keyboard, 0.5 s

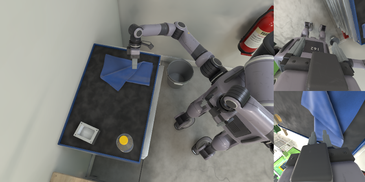R -14 976 554, -4 88 -47, -3 47 88, 25. L 320 777 207, 0 100 0, -54 0 84, 94. Camera 1070, 0 93 37, 100 0 0

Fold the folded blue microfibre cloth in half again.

R> a47 f17 s60 i13 q26 j6
